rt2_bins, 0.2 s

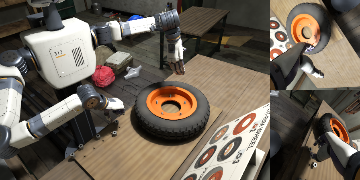R 401 33 64, 0 0 -100, -6 100 0, 18, tips 15 23 124, 15 69 126, 6 44 74, -10 40 66, -22 39 60. L 461 407 226, 4 73 -69, -27 67 69, 96, tips 15 12 123, 21 -105 124, 4 -106 125, -13 -107 121, -28 -104 103. Base. Camera 963 -256 700, -63 47 -62, 64 77 -7

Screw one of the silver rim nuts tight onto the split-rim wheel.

0 128 130 112 128 128 126 207 128 128 128 128 128 128 128 128 128 128 128 128 128 128 128 128 128 128 128 128 128 0 128 128 128 128 128 128 128 128 128 128 128 128 128 128 128 128 128 128
